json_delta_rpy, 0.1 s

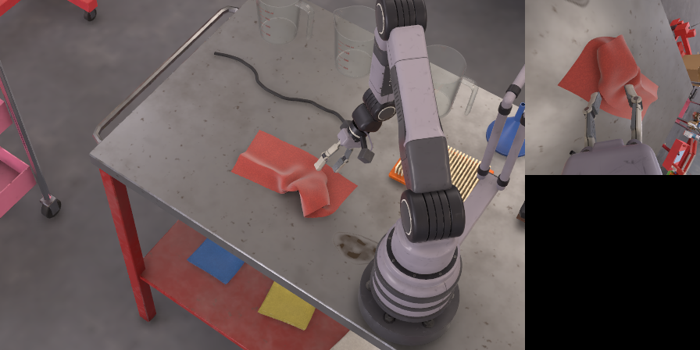R 300 -153 67, 28 45 -85, 49 69 53, 40. Camera -248 838 1656, 34 -46 -82, -81 -59 -1

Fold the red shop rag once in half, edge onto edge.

{"arm": {"position": {"x": -14.1, "y": 9.1, "z": -2.4}, "rotation": {"roll": -0.7, "pitch": 0.5, "yaw": -3.3}}}
